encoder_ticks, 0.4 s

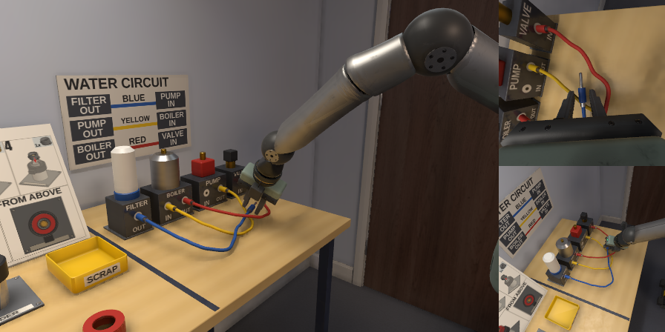R joints -54 58 -42 89 19 20 90, 672 215 38, 52 -20 -83, -83 -35 -43, 28. Torso joints 505. Camera 105 876 386, 64 -73 -26, -75 -66 0
1435,2712,1576,3065,2270,2277,3076,28,505

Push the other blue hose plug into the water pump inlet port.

1439,2719,1580,3061,2272,2272,3076,28,505
